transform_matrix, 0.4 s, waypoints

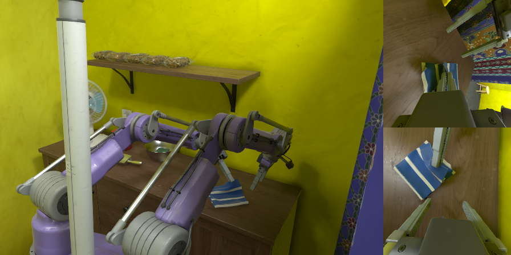R 656 -175 866, 1 31 -95, 100 -4 0, 80. L 627 -68 860, -23 -72 -65, -49 -49 72, 3. Camera -427 -512 1508, 80 50 -34, 53 -85 2
right matrix: 0.037 0.999 0.013 0.656 0.951 -0.039 0.308 -0.175 0.308 0.001 -0.951 0.866; gripper: 0.080
left matrix: 0.840 -0.491 -0.230 0.627 -0.485 -0.492 -0.723 -0.068 0.242 0.719 -0.652 0.860; gripper: 0.003

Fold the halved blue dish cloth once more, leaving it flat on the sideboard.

right matrix: 0.037 0.999 0.012 0.656 0.951 -0.039 0.308 -0.176 0.308 0.000 -0.951 0.866
left matrix: 0.924 -0.228 -0.306 0.612 -0.357 -0.232 -0.905 -0.074 0.135 0.946 -0.295 0.870; gripper: 0.004
